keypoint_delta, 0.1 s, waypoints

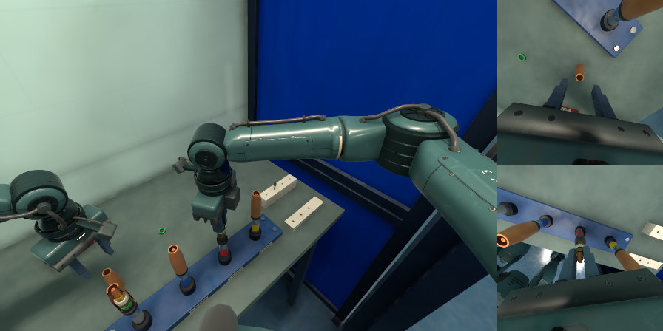R -64 420 304, 0 100 0, 29 0 96, 14. L -328 467 241, 0 100 0, -40 0 -92, 46. Base. Camera 599, 0 64 77, 100 0 0

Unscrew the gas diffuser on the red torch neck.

R501501500497499491503499508 L500501500502500504499500495 B500500500
